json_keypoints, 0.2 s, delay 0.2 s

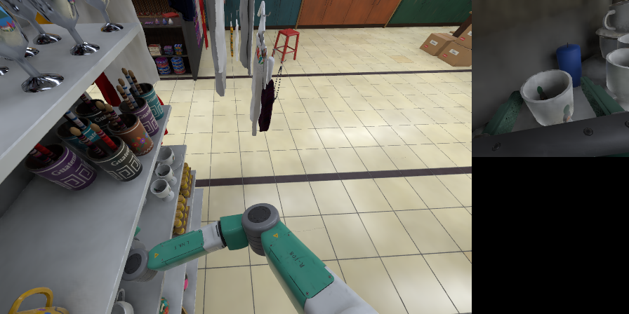R 687 18 857, 98 -9 -17, -9 -100 0, 87. Base. Camera 233 -65 1416, 27 -53 -81, -89 -45 0
{"arm": {"points": [569.5, 28.2, 877.9, 691.9, 70.8, 856.8, 682.5, -35.3, 857.1]}, "base": [0.0, 0.0, 0.000]}

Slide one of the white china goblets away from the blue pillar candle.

{"arm": {"points": [569.6, 28.3, 877.9, 690.0, 48.9, 856.8, 684.6, -13.1, 856.8]}}
